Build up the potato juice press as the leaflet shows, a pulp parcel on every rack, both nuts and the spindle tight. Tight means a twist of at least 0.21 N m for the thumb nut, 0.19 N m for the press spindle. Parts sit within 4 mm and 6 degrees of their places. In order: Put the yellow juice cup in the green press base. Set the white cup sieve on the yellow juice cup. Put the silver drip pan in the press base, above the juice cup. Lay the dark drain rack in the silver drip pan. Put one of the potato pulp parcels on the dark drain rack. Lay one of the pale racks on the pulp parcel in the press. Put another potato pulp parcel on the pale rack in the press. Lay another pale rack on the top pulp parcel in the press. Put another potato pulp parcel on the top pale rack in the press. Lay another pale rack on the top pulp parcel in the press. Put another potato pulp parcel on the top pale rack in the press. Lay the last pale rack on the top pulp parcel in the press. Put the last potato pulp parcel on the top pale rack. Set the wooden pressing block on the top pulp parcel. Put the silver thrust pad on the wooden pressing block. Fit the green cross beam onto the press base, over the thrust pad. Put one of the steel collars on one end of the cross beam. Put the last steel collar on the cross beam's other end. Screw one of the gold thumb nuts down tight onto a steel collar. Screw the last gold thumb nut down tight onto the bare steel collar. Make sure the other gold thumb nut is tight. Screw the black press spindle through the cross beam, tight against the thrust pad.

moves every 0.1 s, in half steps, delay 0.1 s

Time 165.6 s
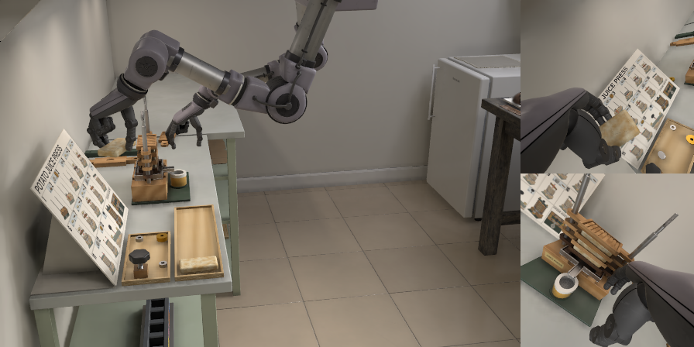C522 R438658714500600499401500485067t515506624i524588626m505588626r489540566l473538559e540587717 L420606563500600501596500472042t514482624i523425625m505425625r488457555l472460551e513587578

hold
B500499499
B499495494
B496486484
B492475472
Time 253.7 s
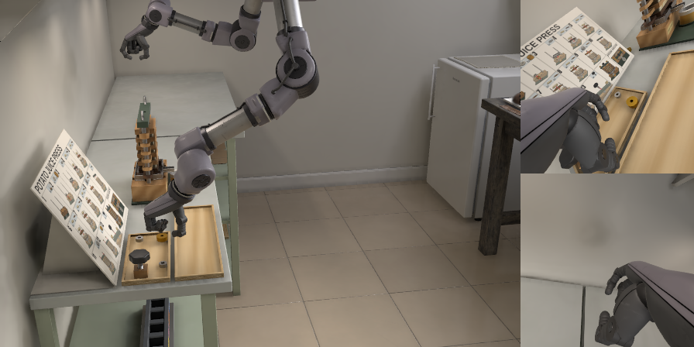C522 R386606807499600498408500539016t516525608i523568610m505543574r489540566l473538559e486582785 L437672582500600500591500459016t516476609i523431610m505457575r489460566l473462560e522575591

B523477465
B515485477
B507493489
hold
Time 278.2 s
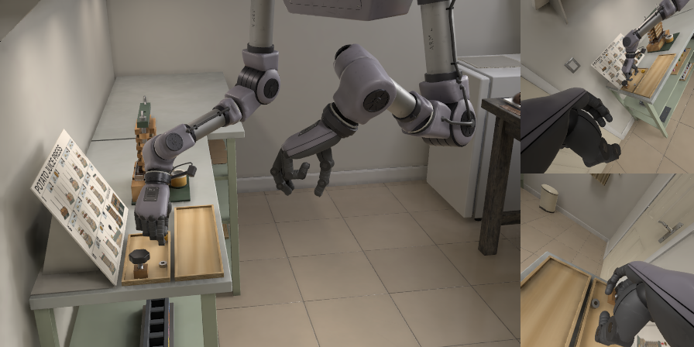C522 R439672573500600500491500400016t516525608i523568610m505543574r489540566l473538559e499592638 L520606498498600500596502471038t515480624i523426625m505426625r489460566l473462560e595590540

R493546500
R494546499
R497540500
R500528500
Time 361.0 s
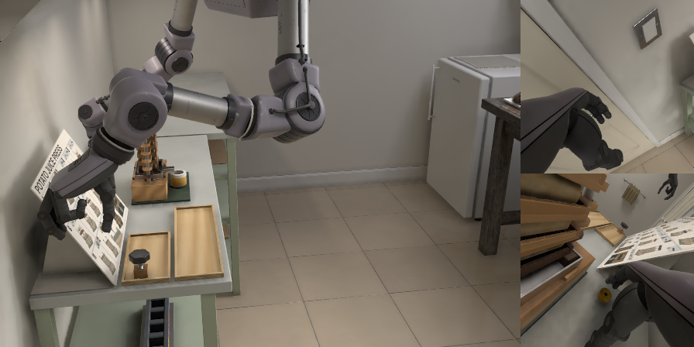C522 R384681668500600500525500403096t515490624i526603625m505604625r489540566l473537559e436582692 L429607463500600500599500517054t515488624i524419625m505419625r489460566l473462559e515576513

R500512500
hold
R500500500
Rt500503501i500499500m500498500
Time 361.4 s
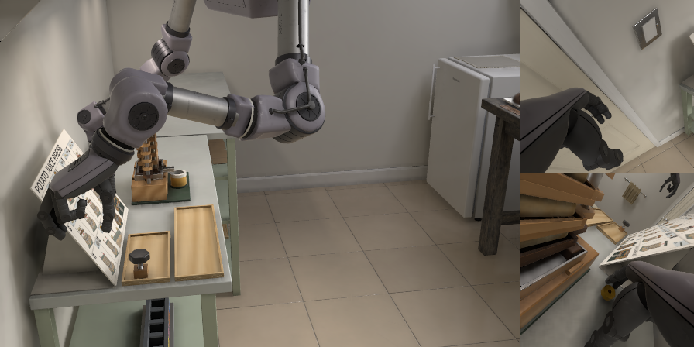C522 R384684668500600500526500403096t515490624i526603625m505604625r489540566l473537559e434583690 L429607463500600500599500517054t515488624i524419625m505419625r489460566l473462559e515576513

Rt500507501i500496500m500494500
Rt500510500i499493500m500491500
Rt500511500i499491500m500490500
Rt500510499i499490500m500490500
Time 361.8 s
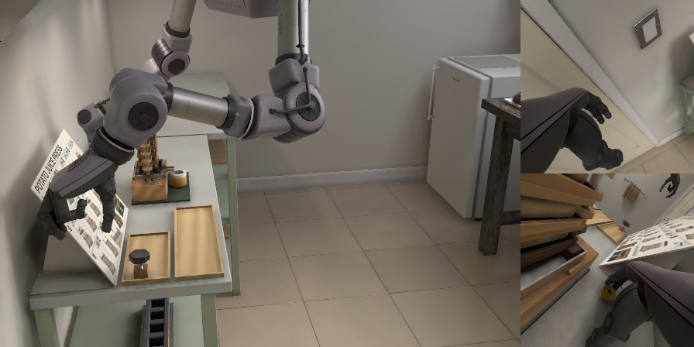C522 R384684668500600500525500403086t515497625i525598625m505598625r489540566l473537559e434583690 L429607463500600500599500517054t515488624i524419625m505419625r489460566l473462559e515576513

Rt500510500i499490500m500490500
Rt500505500i499490500m500489500
Rt500505500i500495500m500495500
Rt500504500i500495500m500496500
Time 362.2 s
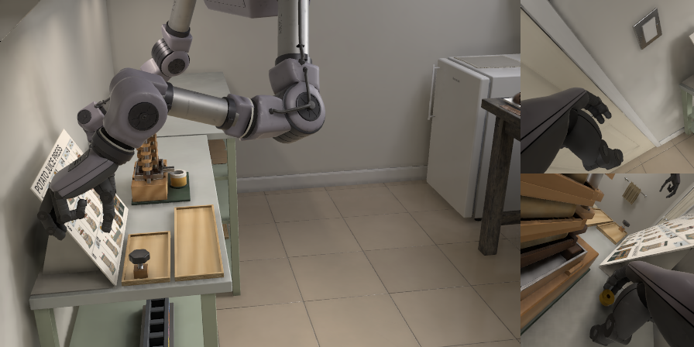C522 R384684668500600500525500403061t515509624i524585625m505585625r489540566l473537559e434583690 L429607463500600500599500517054t515488624i524419625m505419625r489460566l473462559e515576513

Rt500502500i500499500
Rt500510499i500494499m500493499r500500498l500500499
Rt501520497i499489499m500489498r500500497l500500497
Ri499490499m500490498r500500497
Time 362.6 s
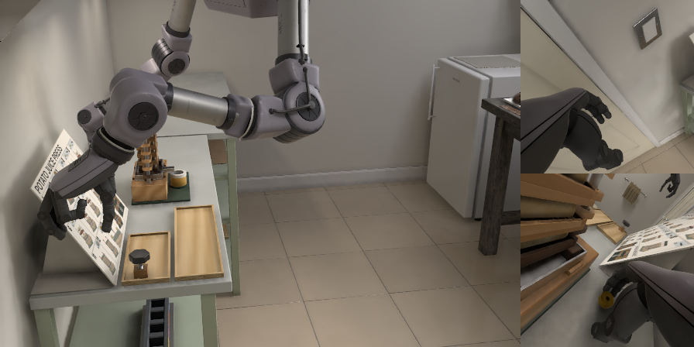C522 R384684668500600500525500403051t515514624i524581625m505580625r489540565l473537559e434583690 L429607463500600500599500517054t515488624i524419625m505419625r489460566l473462559e515576513

R500502500t501520495i499487498m500488497r500500497l500500497
R500504500t499493502i500501501m500502502r500500503l500500503
Rt499494502i500501501m500502502l500500503
Rt500507499i500496500m500497500r500500501l500500501
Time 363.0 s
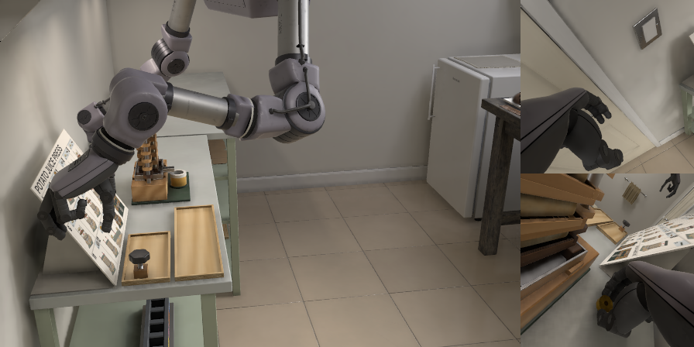C522 R384684668500600500525500403024t516531622i523571624m505569623r489540563l473537557e434583690 L429607463500600500599500517054t515488624i524419625m505419625r489460566l473462559e515576513

Rt502524493i499487497m500488496r500500497l500500497
Rt503527490i499485496m500486495
Rt502519494i499487497m500489497r500500497l500500498
Ri499486497r500500497l500500498
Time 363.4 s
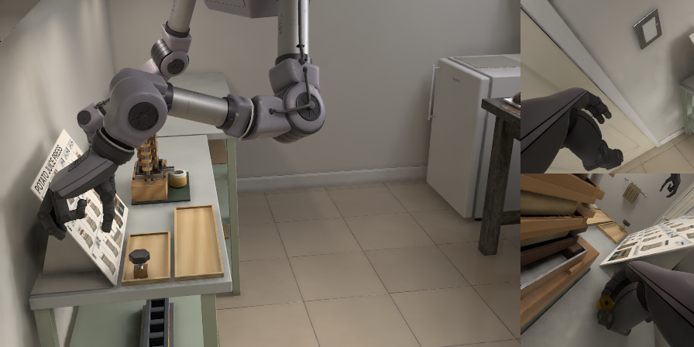C522 R384685668500600500525500403021t515533622i523570625m505568624r489540563l473537556e434583690 L429607463500600500599500517054t515488624i524419625m505419625r489460566l473462559e515576513

Rt502520493l500500498
Rt503523491i499485496m500488496r500501497l500500498
hold
Rt503525491r500501497l500501498
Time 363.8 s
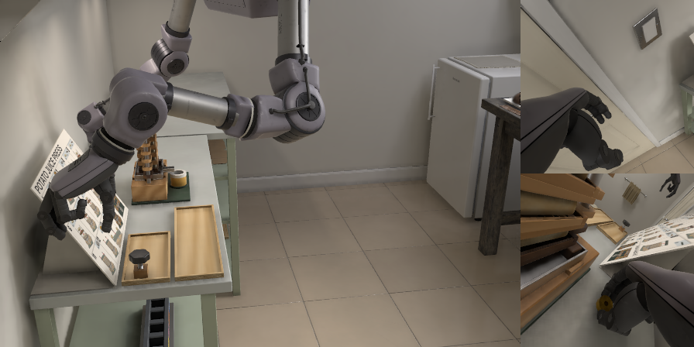C522 R384685668500600500525500403021t515532623i522568625m505567624r488541559l473537554e434583690 L429607463500600500599500517054t515488624i524419625m505419625r489460566l473462559e515576513

R500496500t503526490i499485496r500501498 L500504503
R498470501i499484495m500487495 L494524522500504500500
R498440501r500501499l500501499 L491546544500508500500
R499412506 L486566565500512500500
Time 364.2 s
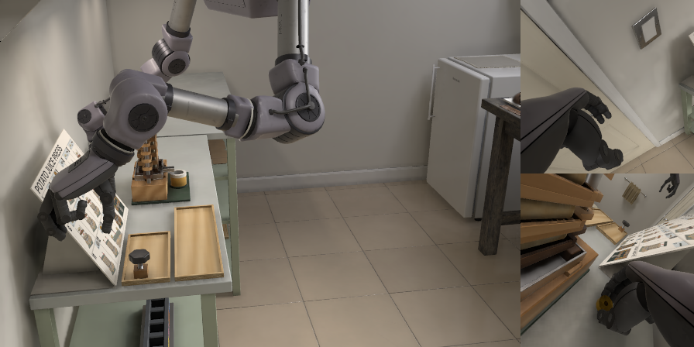C522 R384682667500600500525500403020t515532623i522568625m505567625r488542556l473538552e435582692 L429608464500600500599500516054t515488624i524419625m505419625r489460566l473462559e515577515

R500402503 L484574569500512500500
R499394498 L482580573500514500500
R499394498499502498500l500501499 L482578576500514500500
R500398490499506498500 L484576575500512500500
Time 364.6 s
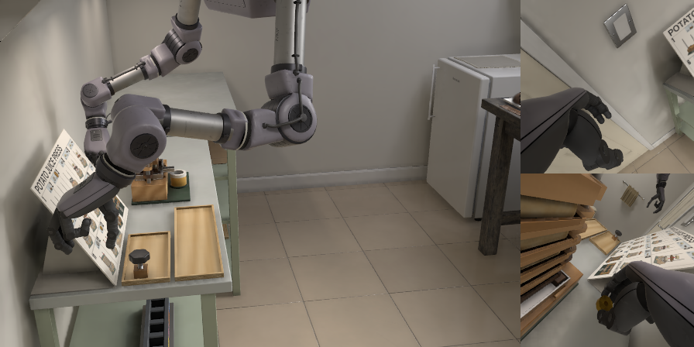C522 R383663668499600501526501403020t515532623i522568625m505566625r488543556l472539551e442575708 L425623478500600501600500507054t515488624i524419625m505419625r489460566l473462559e512584527

R500398477499512498500 L482578573498512501500
R503408458499520498500 L482578573497514500500
R504418442497528500500 L484578575499514498500
R504432432498532501500 L484576572500514500500
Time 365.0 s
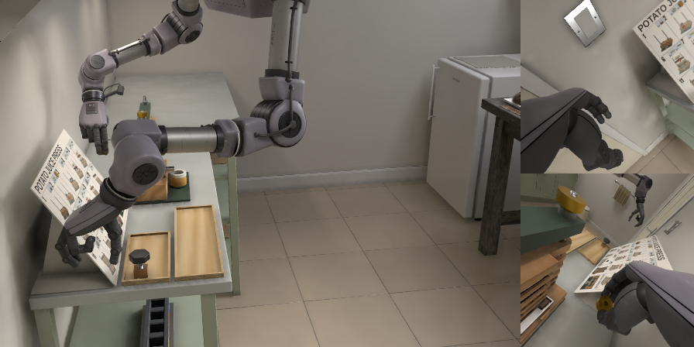C522 R384642663500600501517501402020t515532623i522568625m505566625r488543556l472540550e442563722 L422639494500600500600500497054t515488624i524419625m505419625r489460566l473462559e508589542

R503442430500534500500 L486572568500512500500
R503448428499536498500 L489558556500510500500
R502448426497538500500 L490542540500508500500
R504448425498538501500 L496522521
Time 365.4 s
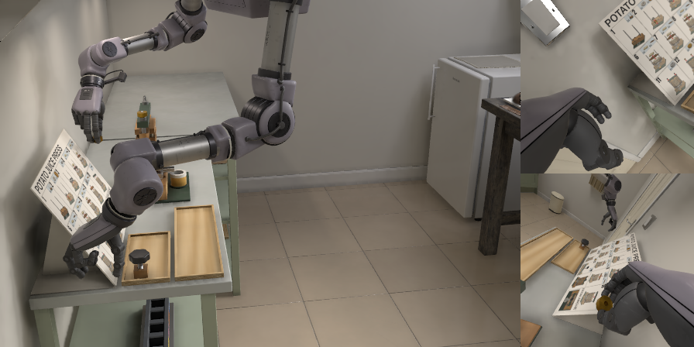C522 R384629649500600501493501400020t515532623i522568625m505566625r488543556l472540550e446565721 L419654508500600500599500488054t515488624i524419625m505419625r489460566l473462559e503591552

R504448425500536500500 L498506507
R504448425500536500500
R503450428500536500500
R503448428500536500500
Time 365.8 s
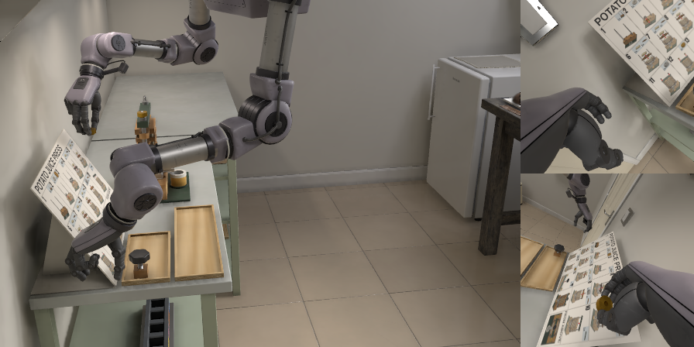C522 R385618634500600500467500406020t515532623i522568625m505566625r488543556l472540550e456580704 L418657511500600500599500487054t515488624i524419625m505419625r489460566l473462559e502591554

R503450430500532500500
R502460443500526500500
R503474460502518499500 L500500500
R503486480503510500500
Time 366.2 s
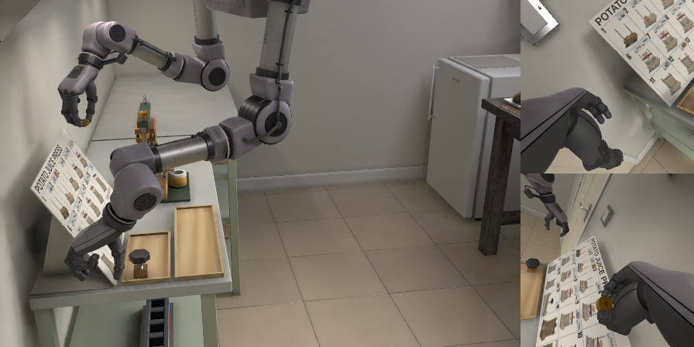C522 R386608620500600499446499416020t515532623i522568625m505566625r488543556l472540550e465591671 L418657510500600500599500487054t515488624i524419625m505419625r489460566l473462559e502591554

Rt504526489
hold
hold
hold
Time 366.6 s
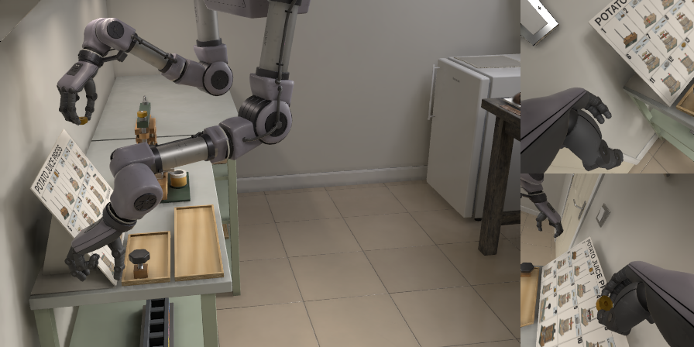C522 R386606618500600500442500419020t515532623i522568625m505566625r488543556l472540550e467592661 L418657511500600500599500487054t515488624i524419625m505419625r489460566l473462559e502591554

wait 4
B497501496
B491503486
L501502502 B481508472
R503500500 B471512457
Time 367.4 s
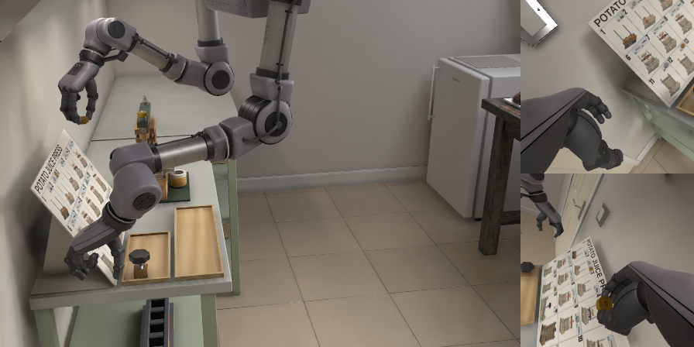C522 R387606619500600500441500419020t515532623i522568625m505566625r488543556l472540550e469592662 L418657512500600500599500485054t515488624i524419625m505419625r489460566l473462559e503591554

B463516444
B457520433
B454522429
B452523425
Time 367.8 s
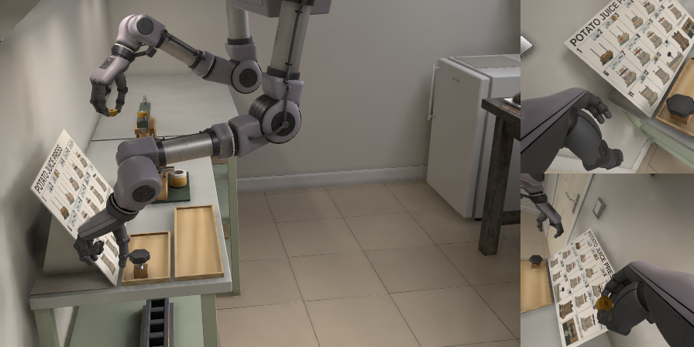C522 R405606637500600500429500429020t515532623i522568625m505566625r488543556l472540550e492592667 L418657527500600500595500470054t515488624i524419625m505419625r489460566l473462559e509591555

B452523425
B455521430
B460518439
B466515448
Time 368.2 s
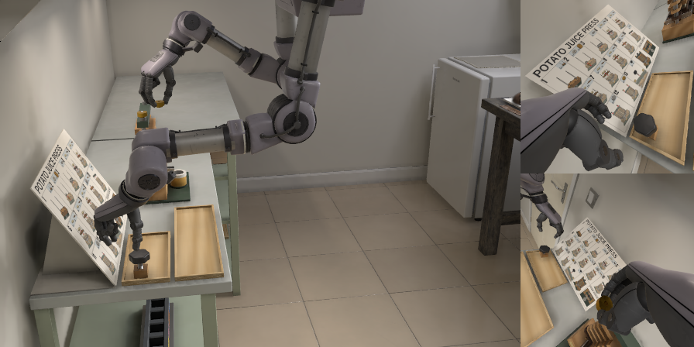C522 R434606657500600500416500446020t515532623i522568625m505566625r488543556l472540550e525592667 L423657546501600500587499451054t515488624i524419625m505419625r489460566l473462559e517591555

B475511461
L497498500 B484507475
B494503490
hold
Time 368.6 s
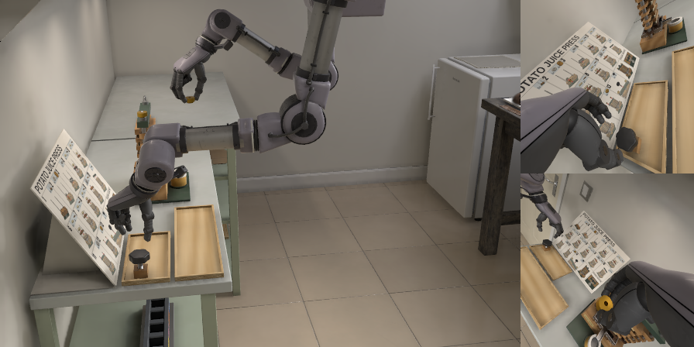C522 R451606665500600500410500457020t515532623i522568625m505566625r488543556l472540550e543592664 L428657556500600500580500440054t515488624i524419625m505419625r489460566l473462559e522591554

hold
hold
hold
hold
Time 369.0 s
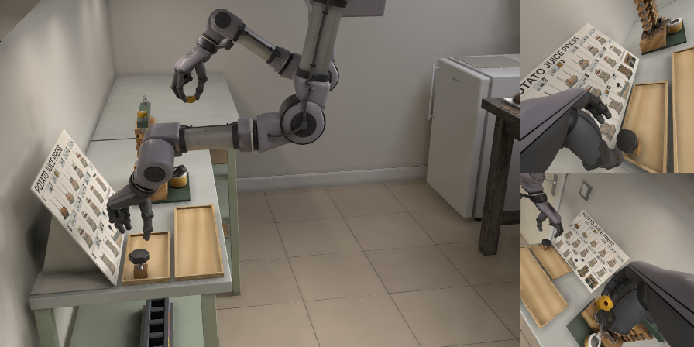C522 R451606665500600500410500457020t515532623i522568625m505566625r488543556l472540550e543592664 L427657557500600500580500440054t515488624i524419625m505419625r489460566l473462559e522591554

R495500504500498500500
R476502525500488500500
R453504550500476500500
R435504574500468500500
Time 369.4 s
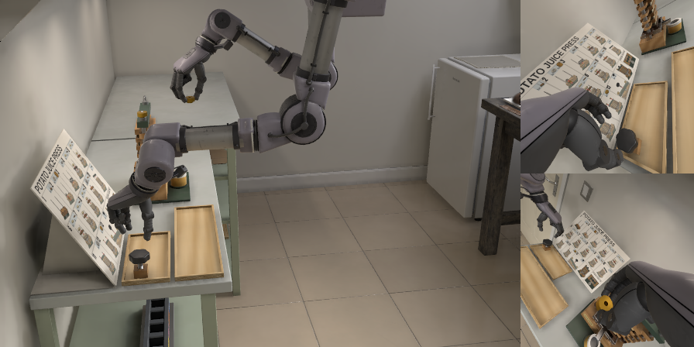C522 R449607667500600500411500454020t515532623i522568625m505566625r488543556l472540550e541592670 L428657556500600500580500440054t515488624i524419625m505419625r489460566l473462559e522591553

R427504582500464500500
R424504585500462500500
R422504586498462501500
R424504585498462501500
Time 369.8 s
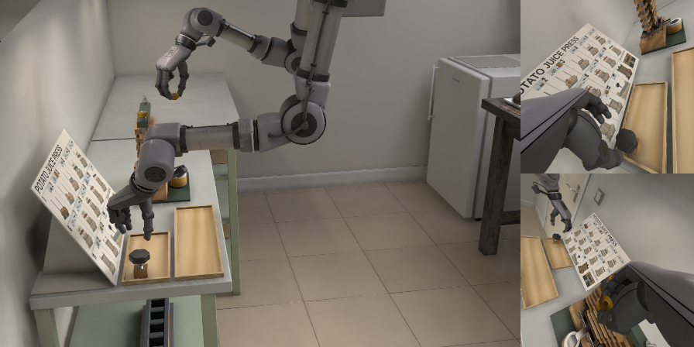C522 R435608683501600501426501433020t515532623i522568625m505566625r488543556l472540550e527584702 L427657557500600500580500440054t515488624i524419625m505419625r489460566l473462559e522591553

R424504585498462501500
R422504583500462500500
R426504581501464502500
R439502566501470502500
